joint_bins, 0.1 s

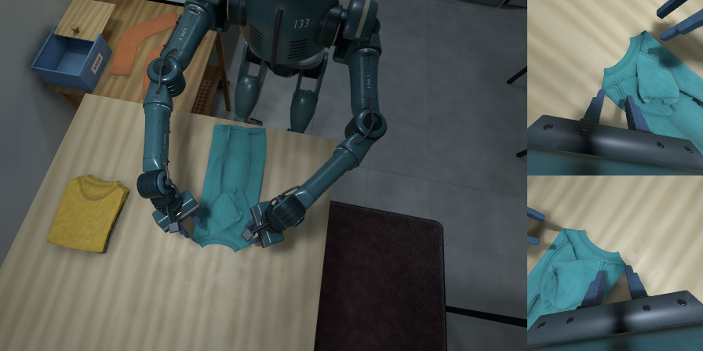R joints 88 7 -91 27 -73 65 -38, 706 -85 65, 28 38 -88, 81 -59 0, 36. L joints 87 17 -86 48 -82 67 -27, 669 84 69, 24 -37 -90, -82 -57 2, 36. Torso joints 263. Base. Camera 774 118 884, -33 -6 -94, -28 96 4

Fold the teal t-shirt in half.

128 128 128 128 128 128 128 83 127 124 129 121 129 128 123 83 128 128 128 128
